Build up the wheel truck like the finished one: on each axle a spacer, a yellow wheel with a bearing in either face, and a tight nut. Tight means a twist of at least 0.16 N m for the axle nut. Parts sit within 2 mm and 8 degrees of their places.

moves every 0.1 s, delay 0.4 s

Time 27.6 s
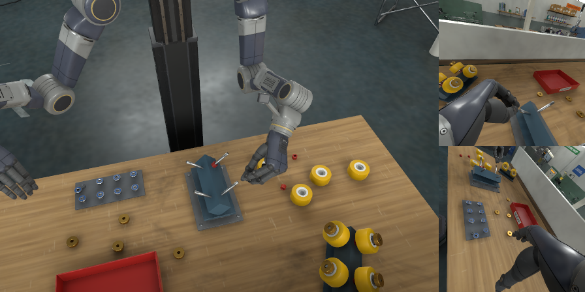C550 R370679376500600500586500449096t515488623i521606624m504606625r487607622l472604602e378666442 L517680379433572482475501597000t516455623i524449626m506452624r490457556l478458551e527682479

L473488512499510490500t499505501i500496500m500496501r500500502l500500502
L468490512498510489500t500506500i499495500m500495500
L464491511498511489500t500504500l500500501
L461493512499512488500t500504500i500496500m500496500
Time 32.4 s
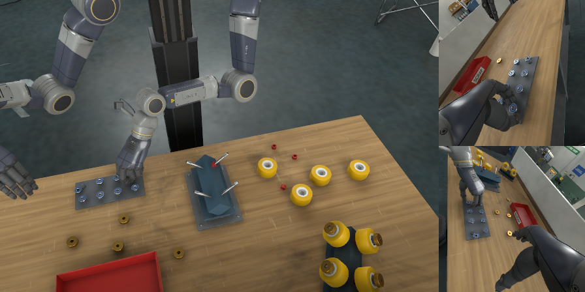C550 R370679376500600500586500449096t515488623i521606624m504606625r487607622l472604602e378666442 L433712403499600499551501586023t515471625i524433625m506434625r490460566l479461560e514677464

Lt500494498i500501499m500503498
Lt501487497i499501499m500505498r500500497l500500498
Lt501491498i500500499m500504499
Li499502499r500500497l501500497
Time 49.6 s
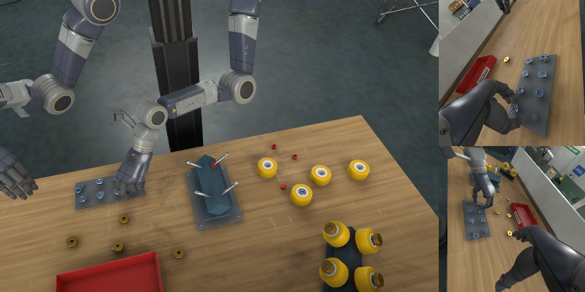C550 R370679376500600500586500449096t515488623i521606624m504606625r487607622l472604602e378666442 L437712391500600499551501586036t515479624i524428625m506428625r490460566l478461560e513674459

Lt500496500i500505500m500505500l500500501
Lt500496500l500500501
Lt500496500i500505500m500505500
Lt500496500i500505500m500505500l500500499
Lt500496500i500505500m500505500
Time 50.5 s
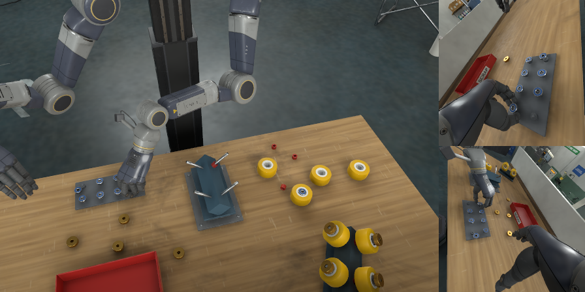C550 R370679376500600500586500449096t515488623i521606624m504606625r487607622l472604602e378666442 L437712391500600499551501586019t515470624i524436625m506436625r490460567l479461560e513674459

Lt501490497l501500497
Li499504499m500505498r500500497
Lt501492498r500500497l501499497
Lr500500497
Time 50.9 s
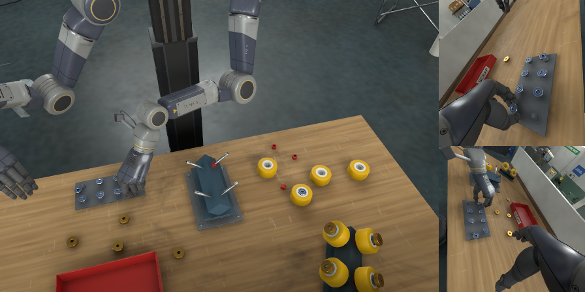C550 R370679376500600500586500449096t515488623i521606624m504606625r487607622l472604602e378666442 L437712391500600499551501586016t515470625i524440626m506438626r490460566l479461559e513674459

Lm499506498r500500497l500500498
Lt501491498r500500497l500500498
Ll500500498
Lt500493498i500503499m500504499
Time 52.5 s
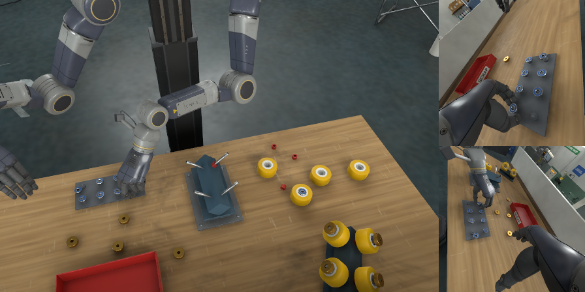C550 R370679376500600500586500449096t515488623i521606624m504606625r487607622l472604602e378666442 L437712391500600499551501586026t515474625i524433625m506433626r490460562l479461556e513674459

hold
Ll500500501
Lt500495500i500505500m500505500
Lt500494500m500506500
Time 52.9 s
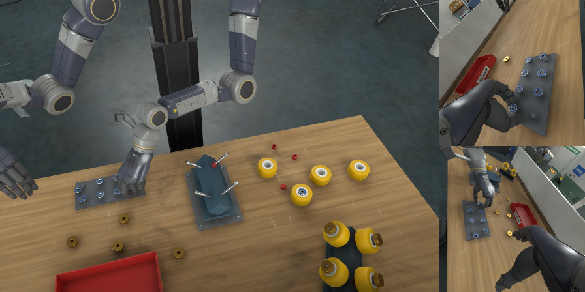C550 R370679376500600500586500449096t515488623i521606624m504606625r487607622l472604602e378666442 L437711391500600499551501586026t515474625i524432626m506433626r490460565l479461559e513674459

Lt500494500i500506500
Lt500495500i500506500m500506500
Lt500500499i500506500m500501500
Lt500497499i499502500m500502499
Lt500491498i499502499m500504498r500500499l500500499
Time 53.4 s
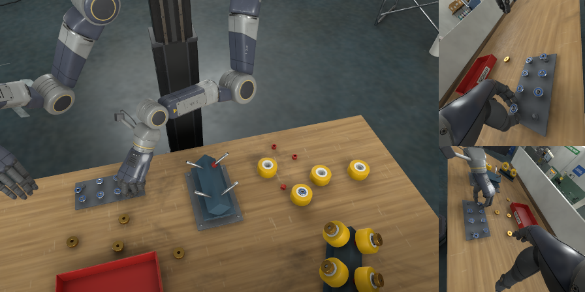C550 R370679376500600500586500449096t515488623i521606624m504606625r487607622l472604602e378666442 L437711391500600499551501586020t515471625i524436626m506437626r490459566l479461560e513674459

Lt501487497i499503498m500506497r500500497l500500497
Lt501490497m500505497l501500497
Lm500505498r500500497
Lr500500497l501499497
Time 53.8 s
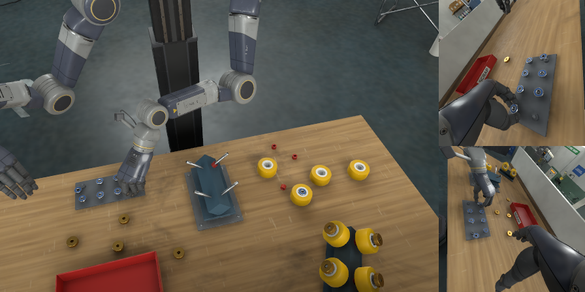C550 R370679376500600500586500449096t515488623i521606624m504606625r487607622l472604602e378666442 L437711391500600499551501586016t515470625i524440626m506438626r490459566l479461560e513674459

L500498501i499504499
L501496501t500491498m500506498r499500497
L501494501r499500497l500500498
L501493501t500490498l500500498
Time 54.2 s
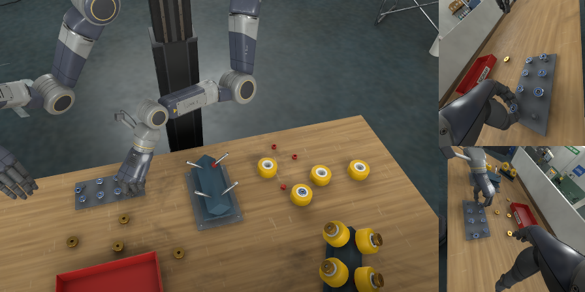C550 R370679376500600500586500449096t515488623i521606624m504606625r487607622l472604602e378666442 L437711391500600499551501586015t515469624i524439625m506438626r491459563l479461557e513674459

L501492502r500499497l500500498
L502490502t501489497i499505498l500499498
L503487501
L503482501r500499499l500499499
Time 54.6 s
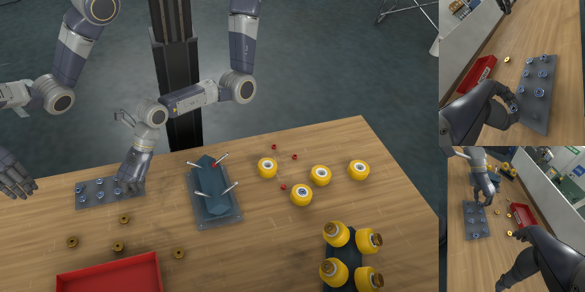C550 R370679376500600500586500449096t515488623i521606624m504606625r487607622l472604602e378666442 L437710391500600499551501586015t515469624i524439626m506439626r490459560l479460554e513674459

L503478501m500506497l500499499
L506474501500500501500
L510470502t501488497m499507497r500499499
L516468504500498503500
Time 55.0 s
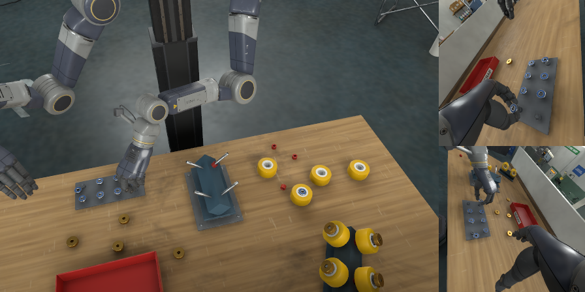C550 R370679376500600500586500449096t515488623i521606624m504606625r487607622l472604602e378666442 L437705391500600499551501586015t515469625i524439625m506439626r490459557l479459551e513674458

L522467506501495505500
L526470507502494506500
L529472506501493507500
L531474506501492509500
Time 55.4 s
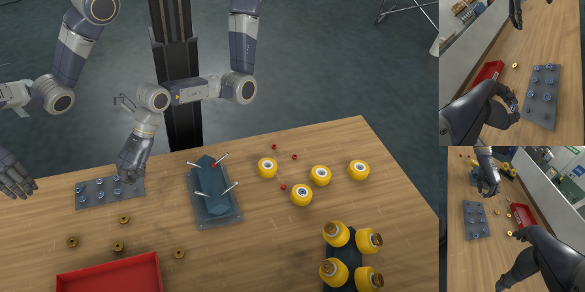C550 R370679376500600500586500449096t515488623i521606624m504606625r487607622l472604602e378666442 L440695391499600499551502586015t515469625i524440625m506439625r490458556l478458551e513673456

L533476508502491509500
L536480508502491509500
L539482507501491510500
L540484507501490510500
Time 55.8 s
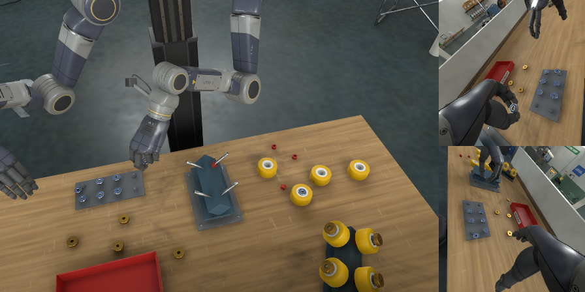C550 R370679376500600500586500449096t515488623i521606624m504606625r487607622l472604602e378666442 L452680393487599499541506591014t515468625i524439625m505439625r490457556l478458550e518675460

L539486508502490510500
L540490508502490511500
L542493509502490511500
L542495509502489512500
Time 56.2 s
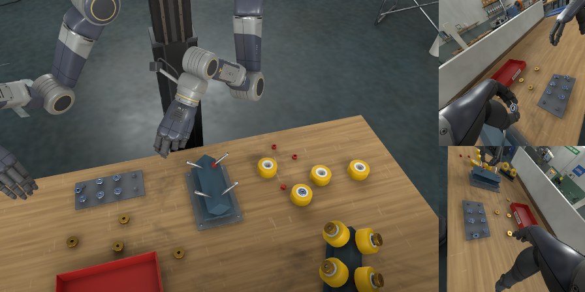C550 R370679376500600500586500449096t515488623i521606624m504606625r487607622l472604602e378666442 L465672396474597499528509596014t515468625i524439625m505439625r490457556l478458550e522678466

L541498509502489512500
L540502508502489512500
L538504507501489512500
L535508506501489511500
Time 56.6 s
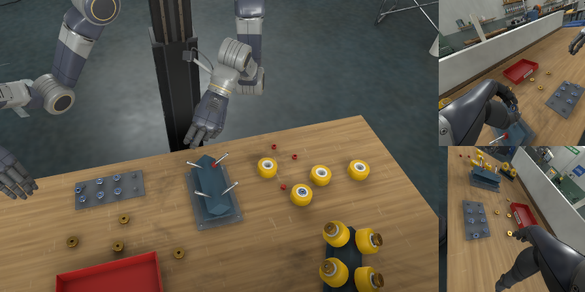C550 R370679376500600500586500449096t515488623i521606624m504606625r487607622l472604602e378666442 L485666400457590495509510599014t515468625i524439625m505439625r490457556l478458550e524682479

L531511506502490510500
L525514506502491510500
L518516505501492509500
L510519503501494506500
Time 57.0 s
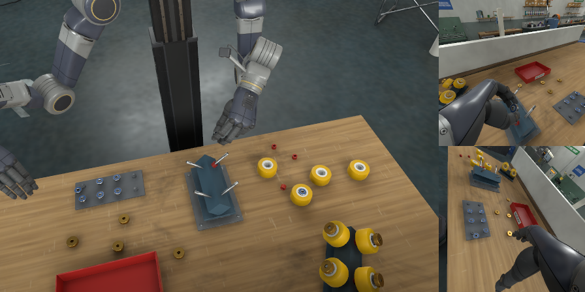C550 R370679376500600500586500449096t515488623i521606624m504606625r487607622l472604602e378666442 L502667402442580488490507599014t515468625i524439625m505439625r490457556l478458550e522684490

L503521501500496503500
L499520499500498502500t500488497
L495516498
L494511499
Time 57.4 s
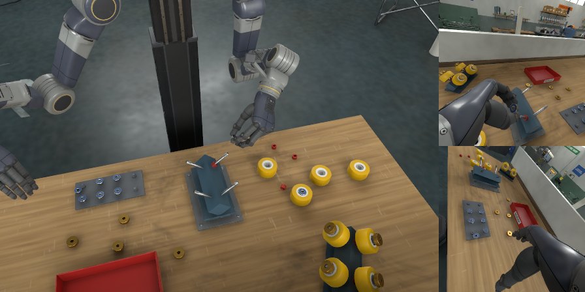C550 R370679376500600500586500449096t515488623i521606624m504606625r487607622l472604602e378666442 L511674404433572482476503597014t515468625i524439625m505439625r490457556l478458550e519684499

L495506500
L496504501
L496504502
L497504501
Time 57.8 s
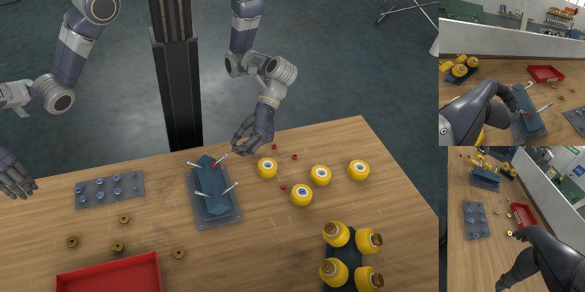C550 R370679376500600500586500449096t515488623i521606624m504606625r487607622l472604602e378666442 L510682403432570480474501596014t515468625i524439625m505439625r490457556l478458550e517683504

L497503501
L498502501
hold
hold
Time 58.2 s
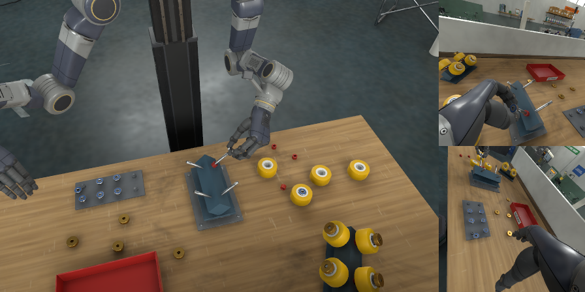C550 R370679376500600500586500449096t515488623i521606624m504606625r487607622l472604602e378666442 L507684403432570480474501596014t515468625i524439625m505439625r490457556l478458550e516683505

hold
hold
hold
hold
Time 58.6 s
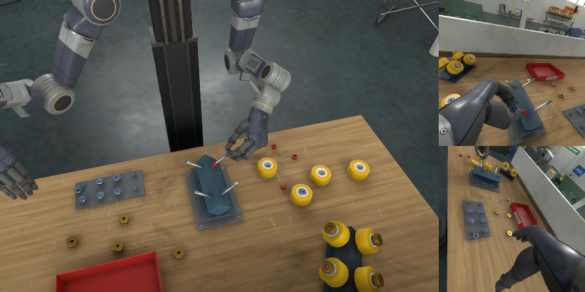C550 R370679376500600500586500449096t515488623i521606624m504606625r487607622l472604602e378666442 L507685403432570480474501596014t515468625i524439625m505439625r490457556l478458550e516683506

L500500501
L499500500
L498501500
L498501501
L498502501
L498502501
L498503501
L498503501
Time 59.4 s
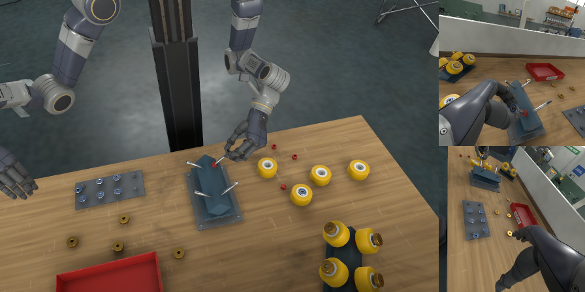C550 R370679376500600500586500449096t515488623i521606624m504606625r487607622l472604602e378666442 L506685402432570480474501596014t515468625i524439625m505439625r490457556l478458550e516683506

hold
L500500501
hold
hold
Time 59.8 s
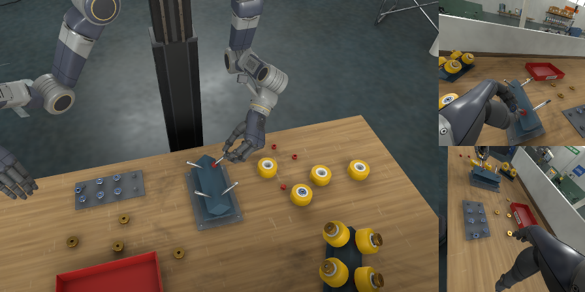C550 R370679376500600500586500449096t515488623i521606624m504606625r487607622l472604602e378666442 L505686402432570480474501596014t515468625i524439625m505439626r490457556l478458550e516683507

hold
L498502500
L496505499
L493507499t500488496m501506498
L492508499
L492508498
L492508498
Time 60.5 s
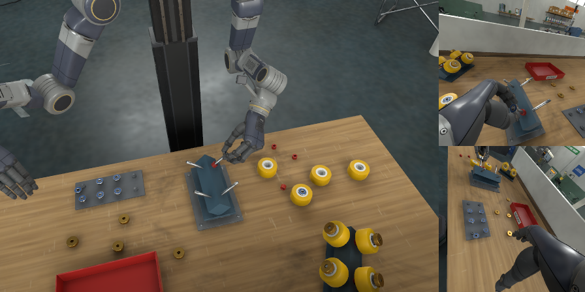C550 R370679376500600500586500449096t515488623i521606624m504606625r487607622l472604602e378666442 L504687402432570480474501596014t515468625i524439625m505439626r490457556l478458550e516683507

L494508498
L496506499
L498504500
Lt501490497i500503499m499505498
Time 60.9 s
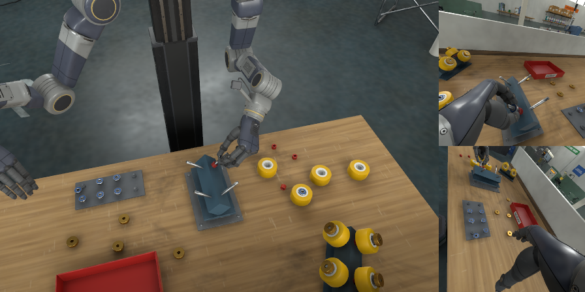C550 R370679376500600500586500449096t515488623i521606624m504606625r487607622l472604602e378666442 L500691401432570480474501596014t514469625i524440625m507438626r490457556l478458550e516683508

Lt500497499i500501500m500502499
Lt500501500i500499500m500499500
Lt500502500i500498500m500498500
Lt500503500i500496500m500496500
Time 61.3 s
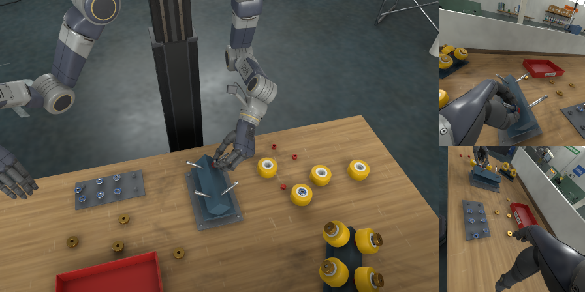C550 R370679376500600500586500449096t515488623i521606624m504606625r487607622l472604602e378666442 L498693400432570480474501596014t514469625i524440625m507439626r490457556l478458550e516682509

Lt500504500i500496500m500495500
L501499501t500507500i500492500m500492500r500500503l501502502
Lt501505500r500501503l500502505
Lr500502507l500501504
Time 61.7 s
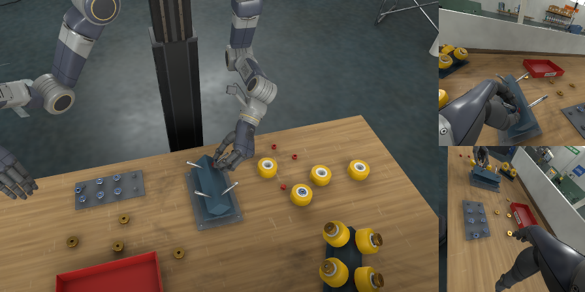C550 R370679376500600500586500449096t515488623i521606624m504606625r487607622l472604602e378666442 L498694400432570480474501596019t514471625i524438625m506437626r490457556l478458550e516682509

Lt501500500m500499500r500501504l500501506
hold
Lr500500502l501501504
hold
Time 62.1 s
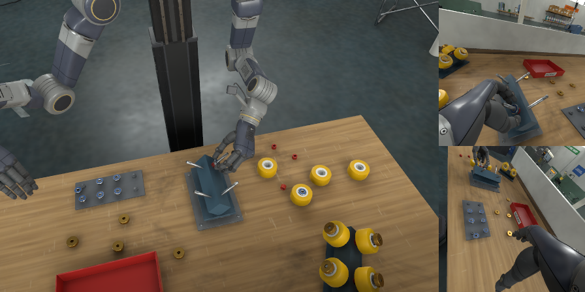C550 R370679376500600500586500449096t515488623i521606624m504606625r487607622l472604602e378666442 L498693400432570480474501596032t515477625i524431625m506429626r490458559l478460554e516682509

Lr500500502
Lr500500502
L501499502
L504496503
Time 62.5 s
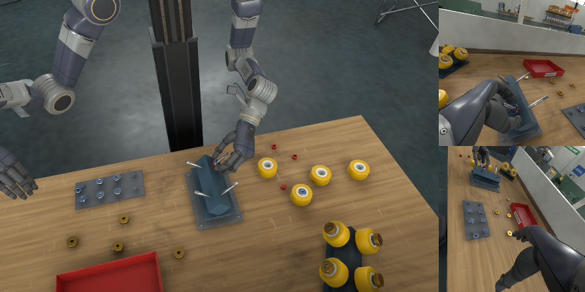C550 R370679376500600500586500449096t515488623i521606624m504606625r487607622l472604602e378666442 L498693400432570480474501596033t515477625i524430625m506429626r490459564l479461559e516682509

L508492503r500501501
L512487504
L515483505t500501500i500499501
L518482505
L520481505500501499500t500504499i500496500m500497499
L523482503500502496500t500504500i499496500m500496500
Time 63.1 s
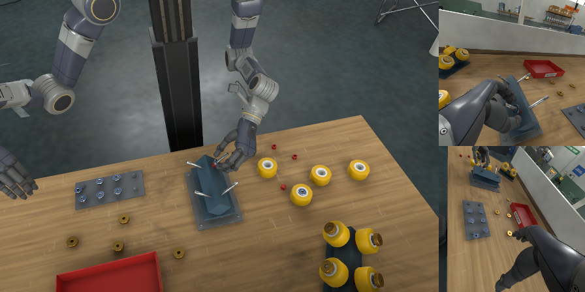C550 R370679376500600500586500449096t515488623i521606624m504606625r487607622l472604602e378666442 L500691400432570480473501596033t515477625i524430625m506429626r490460566l479461559e516683508

L526485499500503492500t500502500i500498500m500497500
L529490495501505488500t500506500i500494500m500494500
L531495493502506486500t500503500i500497500m500497500
L533498490502507485500t500508500i500492500m500493500
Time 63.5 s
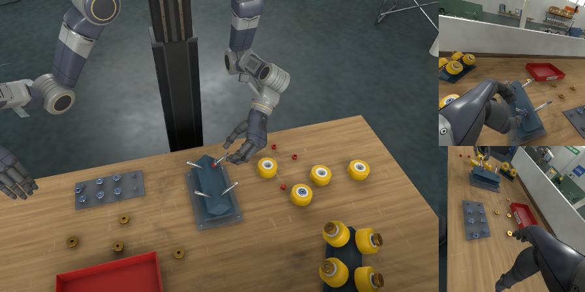C550 R370679376500600500586500449096t515488623i521606624m504606625r487607622l472604602e378666442 L508683402433571481474502597037t515479624i524427626m506428625r490460566l479461559e517683503

L534500487501507484500t500503500i500498500m500498500
L533502487501507484500t500508500i500493500m500492500
L531504488502507484500t500503500i500498500m500497500e518494477
L531507488501506484500t500508500i500492500m500492500
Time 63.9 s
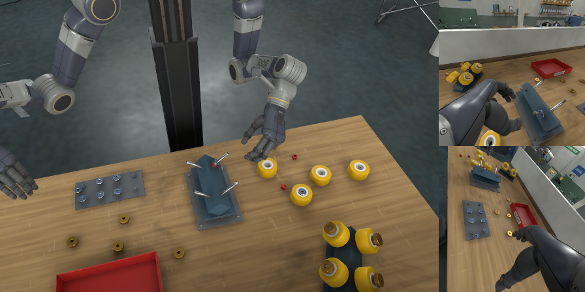C550 R370679376500600500586500449096t515488623i521606624m504606625r487607622l472604602e378666442 L522680400446583487482504598047t515484624i524422626m507422625r490460566l479461559e523684489

L532511488501506484500t500503500i500497500m500497500
L531516488501507484500t500508500i500491500m500492500
L529520488501507484500t500504500i500496500m500496500
L525524489501506486500t500507500i500494500m500494500
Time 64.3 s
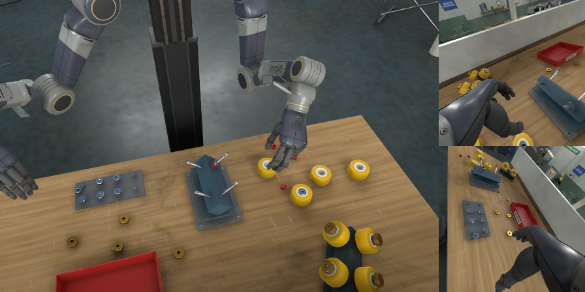C550 R370679376500600500586500449096t515488623i521606624m504606625r487607622l472604602e378666442 L537682393467594494495505600059t515490624i524417626m507416626r490460566l479461559e530681478

L521526490500504488500t500504500
L514527494500502492500
L508526497500501496500
L505523499
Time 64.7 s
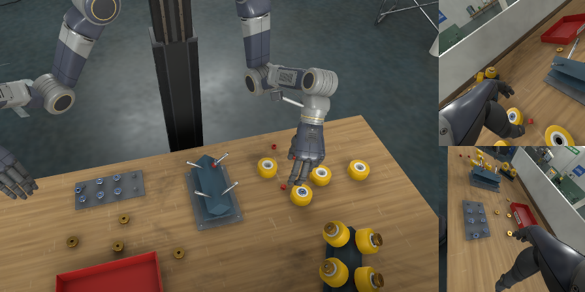C550 R370679376500600500586500449096t515488623i521606624m504606625r487607622l472604602e378666442 L550689388487599498505503600073t515497625i524409626m507409626r490460566l479461559e534680475

L503520500
L501517501
L500515502
L500512501
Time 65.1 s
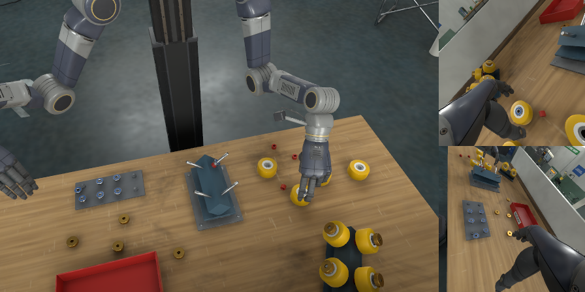C550 R370679376500600500586500449096t515488623i521606624m504606625r487607622l472604602e378666442 L557702385500600499510501600080t515501625i524406626m507406626r490460566l479461559e533680476

L500510500
hold
L500501501
hold
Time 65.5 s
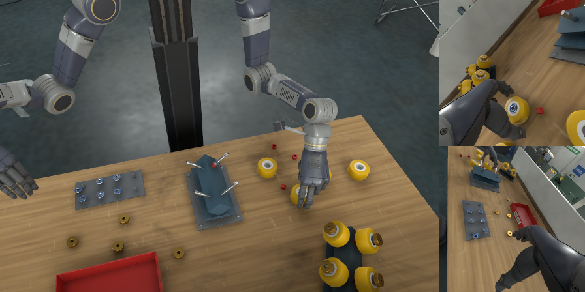C550 R370679376500600500586500449096t515488623i521606624m504606625r487607622l472604602e378666442 L557710385500600499510501600080t515501625i524406626m507406626r490460566l479461559e532681478

hold
hold
Lt500496500i500503500m500505500
hold
Lt500496500
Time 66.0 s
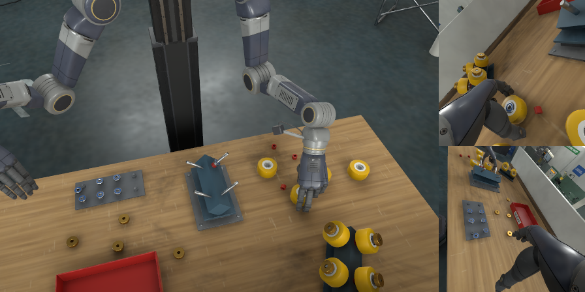C550 R370679376500600500586500449096t515488623i521606624m504606625r487607622l472604602e378666442 L557712384500600499510501600080t515501625i524406626m507406626r490460566l479461559e532681478

Lt500497500i500503500
Lt500494501i500502500m500503500
Lt500498500i500501500m500501500
Lt500494500i500501500m500504499
Lt501485499i499506500m500507499r500500497l500499498
Lt500498500i500503500m500505500r499500500l500499500
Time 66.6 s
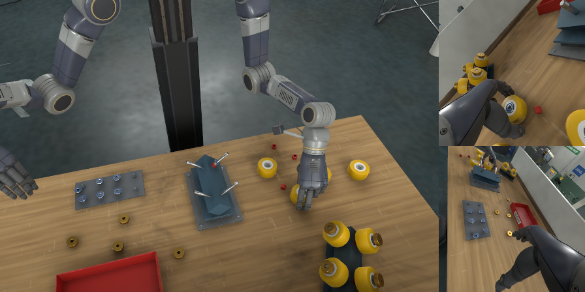C550 R370679376500600500586500449096t515488623i521606624m504606625r487607622l472604602e378666442 L557712384500600499510501600071t515496625i524410626m507411626r490460566l479461559e532681478

Lt500497500i500503500m500505501r500500501l500500501
Lt500504499i500503499m500500501
Lt500502500m500499500
Li500504500
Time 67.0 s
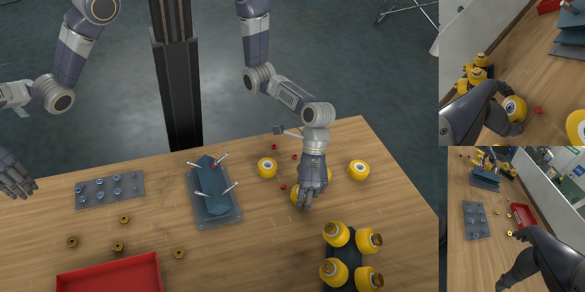C550 R370679376500600500586500449096t515488623i521606624m504606625r487607622l472604602e378666442 L557712384500600499510501600057t515487625i523414626m507416625r490460565l479461558e532681478

Li500505500
hold
Lt500501500i500505500
Lt500493499i500502500m500504499r500500499l500500499
Lt501481498i499507499m500509498r500500497l500500498
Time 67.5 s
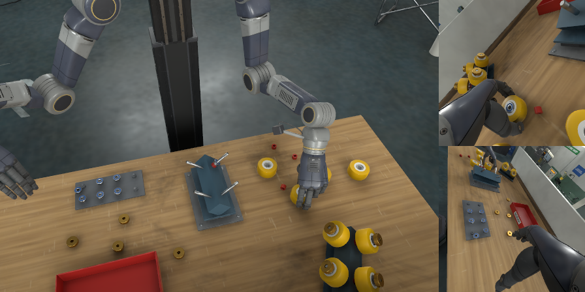C550 R370679376500600500586500449096t515488623i521606624m504606625r487607622l472604602e378666442 L557712384500600499510501600059t515490625i524418625m507416626r490460566l479461560e532681478

Lt502471495i499512498m499514497l501500497
L501498501t502472495i499514498r500500497
L501494502t502471494i499517497m499515497r500500497l501499497
L501490502i498518497m500515497
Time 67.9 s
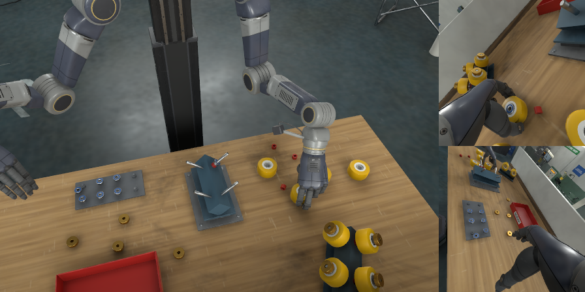C550 R370679376500600500586500449096t515488623i521606624m504606625r487607622l472604602e378666442 L557712384500600499510501600054t515489624i524421625m507419625r490460565l479461559e532681478

L501488502r500500497l500500498
L500486501500500501500i498517497m500514497r500500497l500500498
L499484501500500502500
L497481503499499504500t502470494i499516497r500499497l500499498
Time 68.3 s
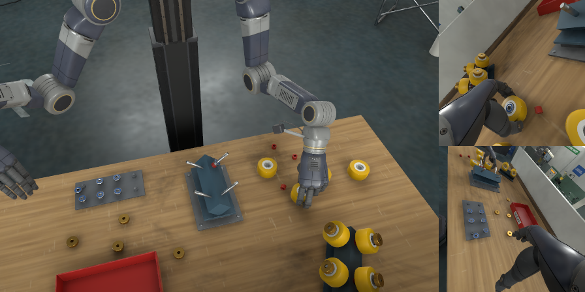C550 R370679376500600500586500449096t515488623i521606624m504606625r487607622l472604602e378666442 L557710385500600499510501600052t515487624i524421625m506420625r491460562l479461556e532681478

L494479506499497506500
L491478509500496508500
L487479510500496510500r499499499l500499499
L485479510499496512500
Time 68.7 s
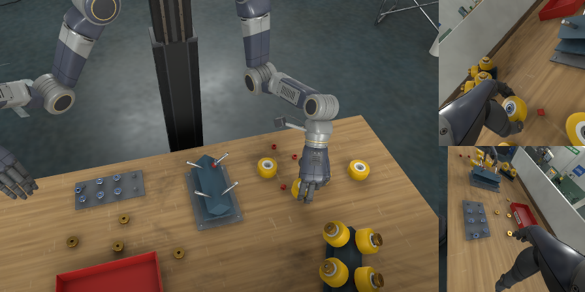C550 R370679376500600500586500449096t515488623i521606624m504606625r487607622l472604602e378666442 L557703385496600498509502600052t515488624i524422625m506420625r491460559l479460553e533680476

L483478511499495513500
L480478512499495513500r500499499l500499499
L478479512499495514500
L477481513499494515500
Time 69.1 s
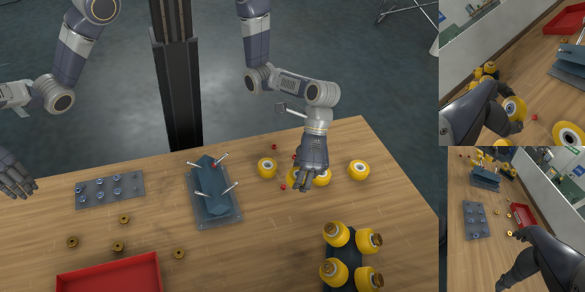C550 R370679376500600500586500449096t515488623i521606624m504606625r487607622l472604602e378666442 L551693389482598497502504600052t515488624i524422625m506420625r490459557l479459552e532680477

L476483515499494515500
L475486516499494514500
L475488515499494514500
L475491513499495514500
